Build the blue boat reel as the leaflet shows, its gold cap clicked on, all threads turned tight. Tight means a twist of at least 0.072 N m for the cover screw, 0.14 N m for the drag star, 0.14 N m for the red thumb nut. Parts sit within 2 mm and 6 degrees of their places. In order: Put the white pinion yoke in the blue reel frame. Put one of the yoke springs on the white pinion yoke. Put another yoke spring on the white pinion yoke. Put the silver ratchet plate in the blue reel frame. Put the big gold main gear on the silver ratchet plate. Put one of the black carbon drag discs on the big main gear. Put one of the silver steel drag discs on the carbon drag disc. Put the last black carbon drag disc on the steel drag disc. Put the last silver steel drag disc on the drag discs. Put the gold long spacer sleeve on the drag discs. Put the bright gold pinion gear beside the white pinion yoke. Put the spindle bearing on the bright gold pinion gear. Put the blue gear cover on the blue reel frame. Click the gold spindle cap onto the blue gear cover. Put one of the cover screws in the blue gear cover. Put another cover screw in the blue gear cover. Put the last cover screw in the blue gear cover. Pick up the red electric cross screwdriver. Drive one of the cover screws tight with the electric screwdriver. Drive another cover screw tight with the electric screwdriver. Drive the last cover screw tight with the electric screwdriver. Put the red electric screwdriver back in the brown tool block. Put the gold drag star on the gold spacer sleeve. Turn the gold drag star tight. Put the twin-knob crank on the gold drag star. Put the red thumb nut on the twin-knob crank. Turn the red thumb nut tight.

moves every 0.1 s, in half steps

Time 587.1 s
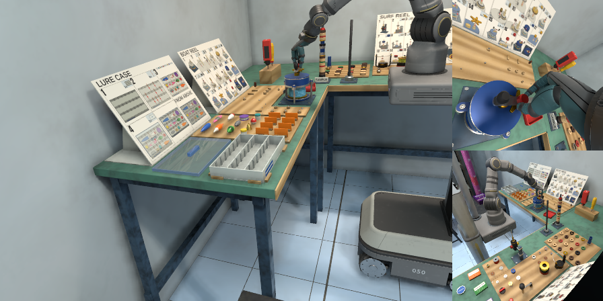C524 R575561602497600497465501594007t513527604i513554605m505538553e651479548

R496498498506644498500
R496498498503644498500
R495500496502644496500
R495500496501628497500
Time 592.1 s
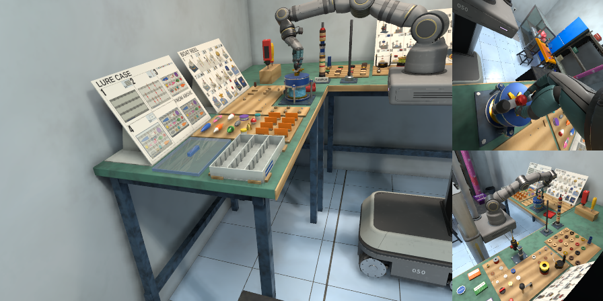C524 R575560598502600499522499403014t513520605i513558605m506536562e637511595

R504502502501488497500i500494500
R503500501t500505500i500494500
Rt500501500i500498500
Rt501506498i501494498
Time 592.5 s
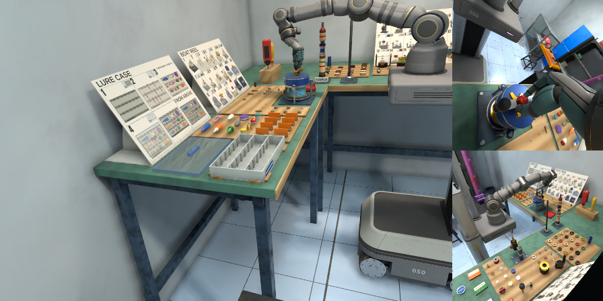C524 R575560598503600500528499404009t512524605i513554606m506536562e635513594

Rt501512496i502489496m500500498
Rt502515495i503487495m500500497
Ri502487496
R501498502500530500500m500500497
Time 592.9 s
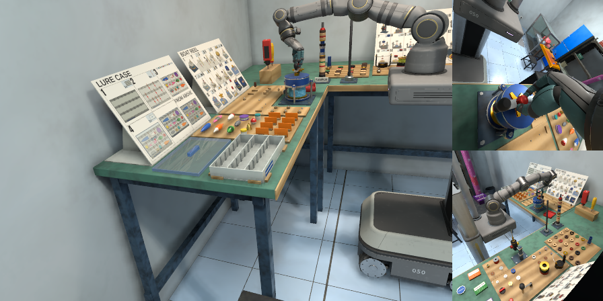C524 R575561598503600500528499404007t513525604i514552605m506536559e635513594

R501498502500572500500i501488496m500500497
R501498502500610500500t501509498i501492498
R503498501498632501500t501506499i501494499m500500497
R502498499498642501500t501508498i501493498e602382486
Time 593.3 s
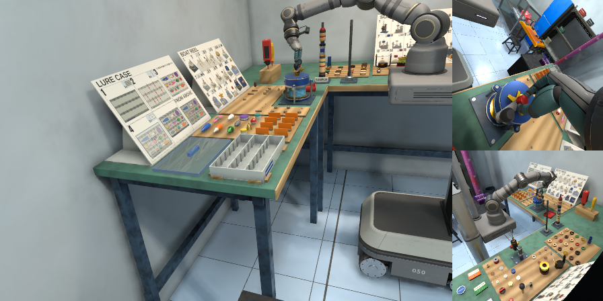C524 R574561598503600499483499401007t512525604i513553605m506536556e646501598

R503498501498644501500t502510497i501492497m500500498
R503498501500646500500t502512497i501491497m500501498
R503498501500646500500t503514496i501491497
R503500501500646500500t504516496i502490497
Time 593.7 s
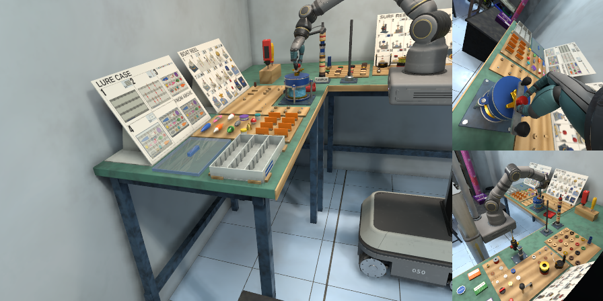C524 R573561598501600497419499441008t511524604i513551605m506537554e659485590

R503500501500644500500t505516495m500501499
R503500501501632502500
R502498499501616502500t505514496i501488496
R502498499499600503500
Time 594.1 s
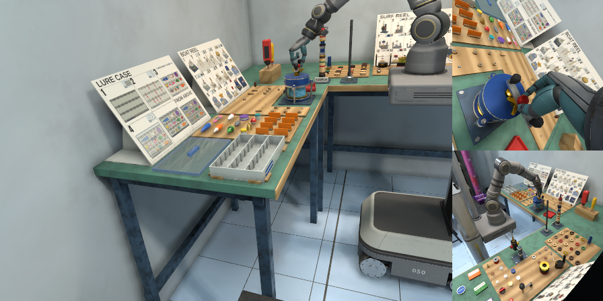C524 R573561600500600497400500509007t511527604i513553605m506538553e663476576

R499498498499592503500
R499498498499588503500
R498498497501586502500
R499498498503588501500
